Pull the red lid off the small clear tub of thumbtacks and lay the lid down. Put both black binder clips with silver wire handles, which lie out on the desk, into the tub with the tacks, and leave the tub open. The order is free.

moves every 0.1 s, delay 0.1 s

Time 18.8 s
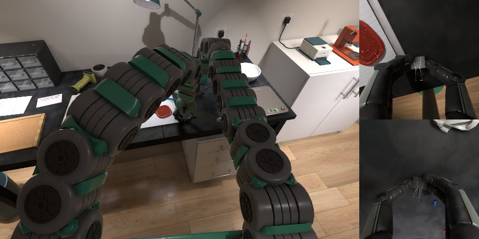C549 R527680461489599506468491594021t500480644i512516645m488520646e542600395 L507680409495599513597508477022t500520644i512483645m488477646e496569354

hold
hold
Rt500505499i500497499
hold
hold
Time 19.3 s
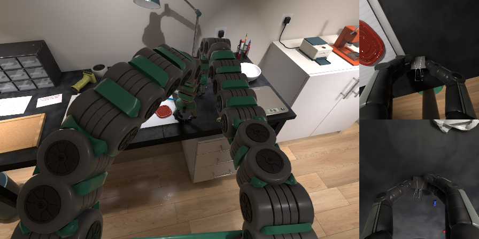C549 R527680461489599506468491594021t500480644i512516645m488520646e542600395 L507680409495599513597508477022t500520644i512483645m488478646e496569354

L500489500
L498477501500501500500
L490465505500508500500
L478460509499516500500
L463465514498524500500
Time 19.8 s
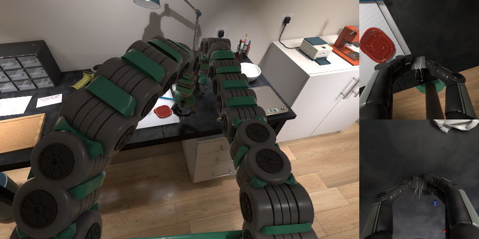C549 R527680461489599506468491594021t500480645i512516645m488520646e542600395 L504669410497599514595507470022t500520644i512483645m488478646e494563352

L453477519498529500500
L447488521499531500500
L445495521500531500500
L445499521500530500500
L447500520500528500500
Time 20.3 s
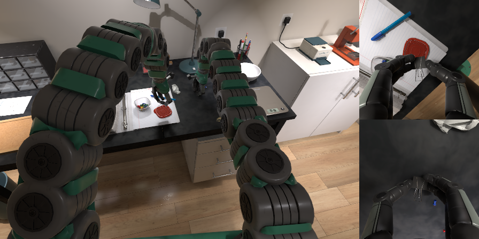C549 R527680461489599506468491594021t500480645i512516645m488520646e542600395 L478660420504599512566506425022t500520644i512483645m488478646e471555359

Ri500496498 L452499517501525500500
L460499513502522500500
L470500510501517500500
L477500508501512500500
L488500505501506500500
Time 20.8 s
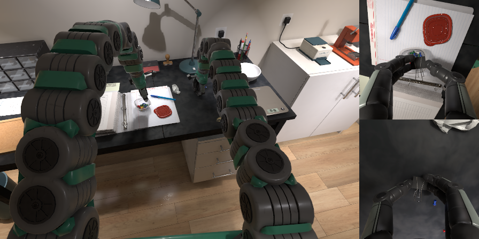C549 R527680461489599506468491594021t500480645i512515645m488520646e542600395 L457659428509599510532507406022t500520644i512483645m488478646e450557366

L496500502
hold
hold
L503505501
L505511502
L505515502
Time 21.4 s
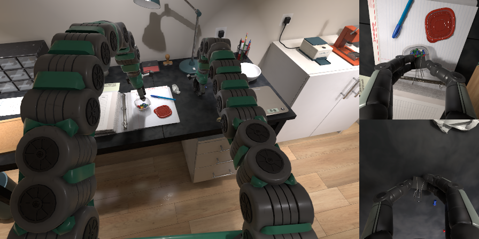C549 R527680461489599506468491594021t500480645i512515645m488520646e542600395 L455660429509599511529507405022t500520644i512483645m488478646e447558367

L503515502
L502514501
L501511500
L501506500
hold
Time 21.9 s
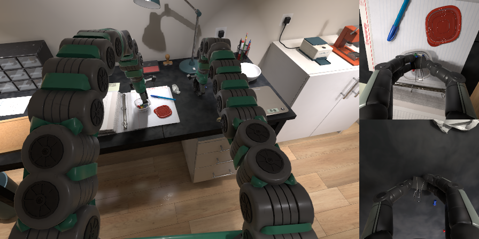C549 R527680461489599506468491594021t500480645i512515645m488520646e542600395 L457667429509599511529507405022t500520644i512483645m488479646e448563369

L500501499
hold
hold
L500500500
Lt500497500i500502500m500504499
Lt500501500i500501500m500501500
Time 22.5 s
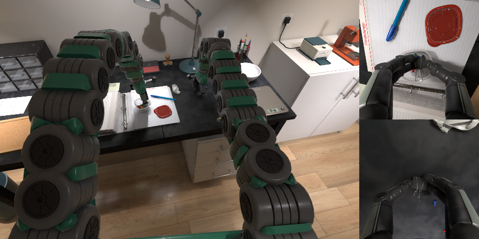C549 R527680461489599506468491594021t500480645i512515645m488520646e542600395 L457668429509599511529507405022t500520644i512483645m488479646e448564369

Li500499500m500499500
L500500500500501500500t500501500i500498500m500498500
Lt500502500i500496500m500498500
Lt500503500i500496500m500497500
Lt500507500i500492500m500495500
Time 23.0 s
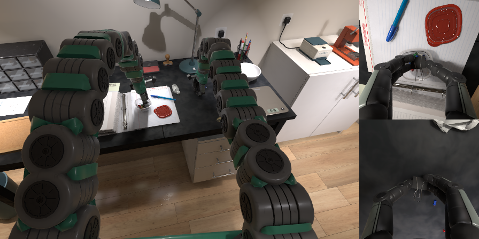C549 R527680461489599506468491594021t500480645i512515645m488520646e542600395 L457668429510599511528507404026t500522645i512482645m488476647e448564369

Li500493501m500496500
Lt500505501i500494501m500498500
hold
hold
Li500499500
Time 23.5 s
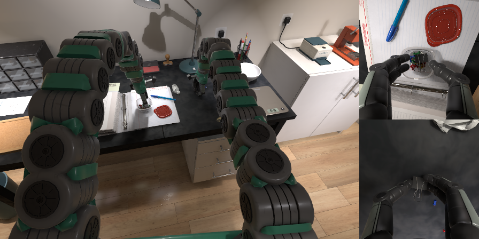C549 R527680461489599506468491594021t500480645i512515645m488520646e542600395 L457668429510599511528507404039t500529645i512473646m488472647e448564369

R500496500 Li500499500
R500486500
R495473498 L498495499
R487462495500499501500 L495485498
R477461489499497502500 L488474496
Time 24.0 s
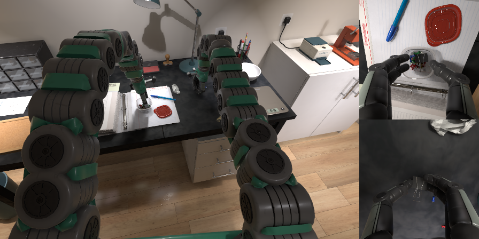C549 R527674461489599506468491594021t500479645i512515645m488520646e541596394 L457667429510599510528507404040t500530646i512472646m488472647e448563369

R468469482499496502500 L479466493499500501500t500499500
R461480475498495503500 L467468489
R460489469498495503500 L454477485498500501500
R460497466498495503500 L445486482497500502500
R457500468499495503500 L443489483
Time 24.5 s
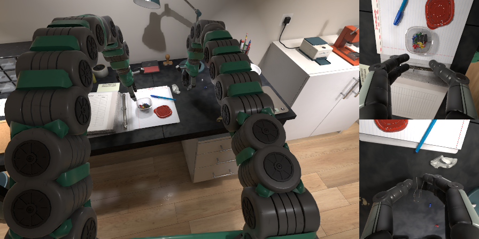C549 R510660450484599504461490592021t500479645i512515644m488520646e533577387 L442653424509599510528507404040t500529646i512472646m488472647e439552362

R454500472499495503500 L442490484498500502500
R451501475498495503500 L442489484498500502500
R449500480498495503500 L442488483498500502500
R446498486499495504500 L443487482498500502500
R446498491500496504500 L448488483497500502500
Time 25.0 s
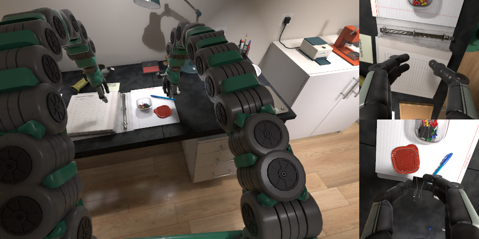C549 R485660435479598500454490588021t500479645i512515644m488520646e519570379 L412647415506600507528505404040t500529646i512472646m488472647e419547356

R448498494500496504500 L454490485497500502500
R453499496499496503500 L461493488498500502500
R458499497499496503500 L470494490
R466499498500497503500e486519503 L481496493
R474499498500498502500 L491498497
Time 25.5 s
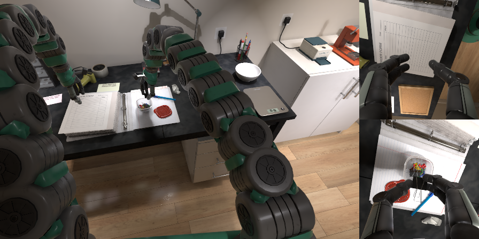C549 R458659432474596498448488584021t500479645i512515644m488520646e505578379 L389642407503600503528502404040t500529646i512472646m488472647e406545351

R482500499
L500500501
R499500500500500501500
hold
R500500500
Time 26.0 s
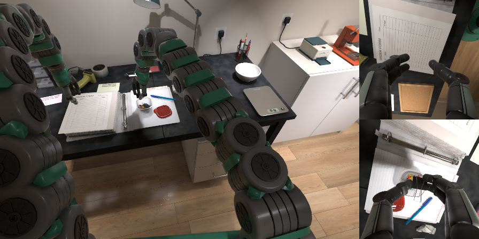C549 R450659431472596497446487583021t500479645i512515644m488520646e502582380 L386641406503600503528502404040t500529646i512472646m488472647e405545350

R501503501500502500500
R504507501500506500500
R505511501500508500500
R504512501500507500500
R502512501500505500500
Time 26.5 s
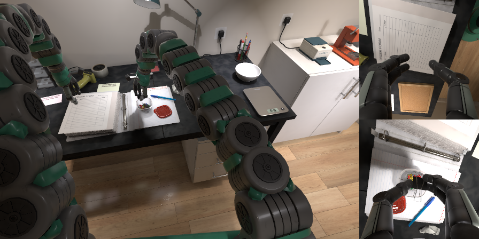C549 R451662432472596499452487587021t500479645i512515644m488520646e502581379 L386641406503600503528502404040t500529646i512472646m488472647e405545350

R501512501
R500509500
hold
hold
hold
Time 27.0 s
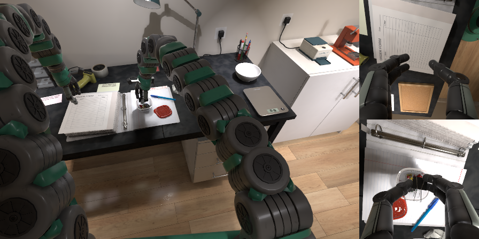C549 R452667432472596500456487589021t500479645i512515644m488520646e502583379 L386641406503600503528502404040t500529646i512472646m488472647e405545350

hold
Rt500503499i500498499m500496499
Rt500501500i500499500m500499500
Rt500499500i500501500m500501500
Rt500498500i500502500m500502500
